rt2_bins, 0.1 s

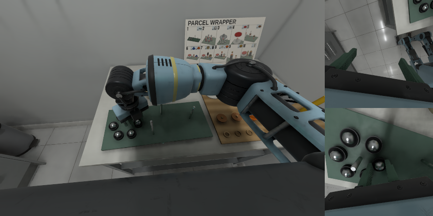R 435 85 38, -1 0 -100, 52 -85 0, 32. L 304 408 260, 0 0 -100, -48 -88 0, 110. Base. Head -5 54. Camera 205 -6 445, 58 -5 -81, -8 -100 0

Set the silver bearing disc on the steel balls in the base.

0 128 128 140 128 128 128 181 128 128 128 128 128 128 0 128 128 128 128 128
